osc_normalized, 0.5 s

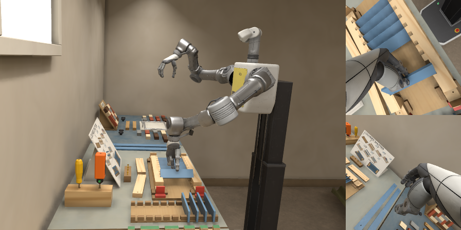R 503 -323 1366, 0 1 -100, 98 21 0, 62, tips 12 12 134, 25 90 136, 6 89 136, -11 90 131. L 500 253 924, -4 66 -75, -7 75 66, 3, tips 17 -40 134, 26 -58 136, 7 -60 135, -11 -47 60. Base. Camera 748 1664 1475, -14 -97 -18, -99 14 6

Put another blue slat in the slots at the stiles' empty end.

[-0.002, 0.002, 0.001, 0.000, 0.000, 0.000, -0.19, 0.000, 0.000, 0.000, 0.000, 0.000, 0.000, 0.000, 0.000, 0.000, 0.000, 0.000, 0.000, 0.001, 0.020, -0.017, -0.008, -0.013, -0.012, 1.00, 0.000, 0.000, 0.000, 0.000, 0.000, 0.000, 0.000, 0.000, 0.000, 0.000, 0.000, 0.000, 0.000, 0.000, 0.000]
